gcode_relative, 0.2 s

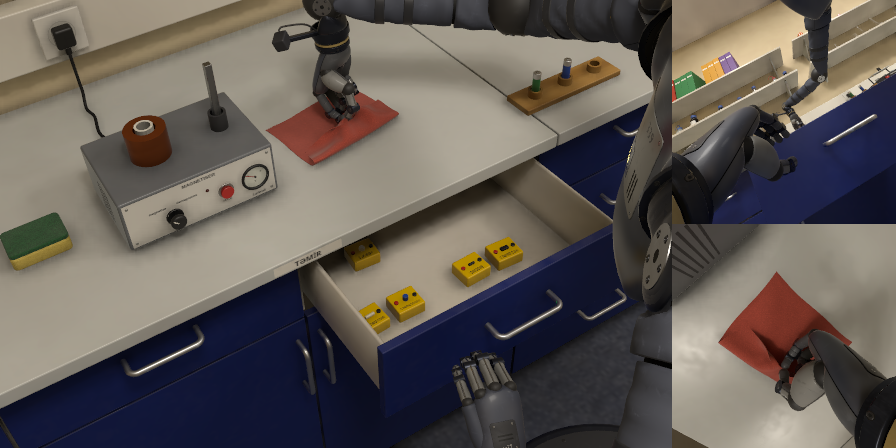R 560 -360 205, -58 38 -72, 59 -40 -70, 0, tips 17 38 106, 19 53 107, 6 45 63, -10 43 56, -22 42 51. L 268 66 114, 40 -85 -34, -14 31 -94, 32, tips 15 -23 124, 21 -70 125, 4 -70 125, -12 -70 122, -27 -72 109. Camera 231 787 1093, 23 -69 -69, -97 -25 -7

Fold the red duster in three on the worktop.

T1 G91 G1 X14.7 Y-10.1 Z-3.4 A-3.2 B-4.8 C0.2 S0.0
T2 G91 G1 X0.0 Y0.0 Z0.0 A0.0 B0.0 C0.0 S31.4
